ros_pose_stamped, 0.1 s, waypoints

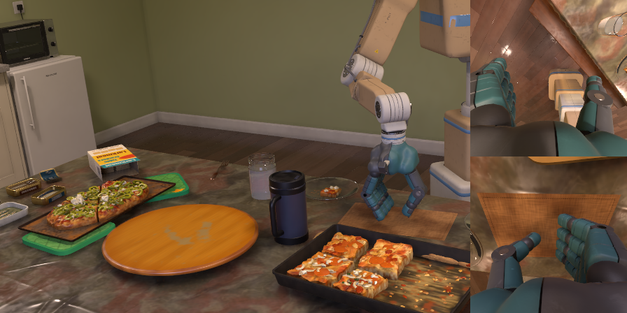R 445 -461 39, 0 1 -100, -59 -81 -1, 33, tips 0 -30 180, 43 28 184, 14 28 184, -14 28 184, -43 28 184. L 653 241 287, 0 0 -100, 0 -100 0, 156, tips 0 97 180, 43 -93 183, 14 -93 183, -14 -93 183, -43 -93 183. Camera 1952 -1021 728, -95 10 -31, 13 99 -9
right_pose: {position: {x: 0.4446, y: -0.4610, z: 0.0393}, orientation: {x: -0.951, y: 0.309, z: 0.001, w: 0.007}}
right_gripper: {position: 0.0329}
right_thumb: {thumb_x: 0.0000, thumb_y: -0.0305, thumb_z: 0.1803}
right_index: {index_x: 0.0427, index_y: 0.0282, index_z: 0.1840}
right_middle: {middle_x: 0.0142, middle_y: 0.0282, middle_z: 0.1840}
right_ring: {ring_x: -0.0142, ring_y: 0.0282, ring_z: 0.1840}
right_little: {little_x: -0.0427, little_y: 0.0282, little_z: 0.1840}
left_pose: {position: {x: 0.6527, y: 0.2412, z: 0.2871}, orientation: {x: -1.000, y: 0.000, z: 0.001, w: 0.001}}
left_gripper: {position: 0.1564}
left_thumb: {thumb_x: 0.0000, thumb_y: 0.0966, thumb_z: 0.1802}
left_index: {index_x: 0.0427, index_y: -0.0934, index_z: 0.1834}
left_middle: {middle_x: 0.0142, middle_y: -0.0934, middle_z: 0.1834}
left_ring: {ring_x: -0.0142, ring_y: -0.0934, ring_z: 0.1834}
left_little: {little_x: -0.0427, little_y: -0.0934, little_z: 0.1834}

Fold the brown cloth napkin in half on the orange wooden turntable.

right_pose: {position: {x: 0.4449, y: -0.4605, z: 0.0346}, orientation: {x: -0.951, y: 0.309, z: 0.000, w: 0.007}}
right_gripper: {position: 0.0328}
right_thumb: {thumb_x: 0.0000, thumb_y: -0.0306, thumb_z: 0.1804}
right_index: {index_x: 0.0427, index_y: 0.0281, index_z: 0.1840}
right_middle: {middle_x: 0.0142, middle_y: 0.0281, middle_z: 0.1840}
right_ring: {ring_x: -0.0142, ring_y: 0.0281, ring_z: 0.1840}
right_little: {little_x: -0.0427, little_y: 0.0281, little_z: 0.1840}
left_pose: {position: {x: 0.6524, y: 0.2410, z: 0.2869}, orientation: {x: -1.000, y: 0.000, z: 0.001, w: 0.001}}
